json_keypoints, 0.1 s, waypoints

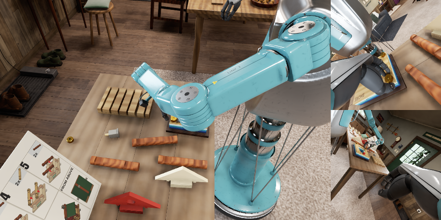R 340 -413 204, 17 30 -94, 47 81 34, 12, tips 16 33 125, 21 60 126, 4 60 125. L 373 254 71, 0 1 -100, 91 41 1, 33, tips 16 -23 124, 24 -71 126, 5 -71 125. Base. Camera 161 828 748, 27 -64 -72, -92 -40 1
{"right": {"points": [319.8, -448.7, 316.8, 332.2, -426.1, 198.5, 347.1, -400.2, 209.3], "thumb": [15.5, 33.4, 124.7], "index": [21.1, 60.4, 125.9], "middle": [3.8, 60.0, 125.5]}, "left": {"points": [372.4, 253.1, 190.8, 397.1, 265.1, 71.0, 348.2, 243.4, 70.6], "thumb": [15.9, -22.8, 123.7], "index": [24.4, -71.5, 125.5], "middle": [4.6, -71.2, 125.3]}, "base": [0.0, 0.0, 0.000]}

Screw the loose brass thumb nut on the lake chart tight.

{"right": {"points": [319.9, -449.7, 316.0, 332.4, -426.8, 197.8, 347.1, -401.4, 208.4], "thumb": [16.7, 34.8, 123.7], "index": [21.1, 60.8, 125.8], "middle": [3.1, 59.9, 125.6]}, "left": {"points": [372.3, 252.7, 190.7, 399.1, 265.6, 70.9, 346.1, 241.7, 70.6], "thumb": [14.9, -20.7, 124.6], "index": [24.4, -73.4, 125.5], "middle": [5.8, -73.0, 125.3]}, "base": [0.5, 0.3, 0.000]}
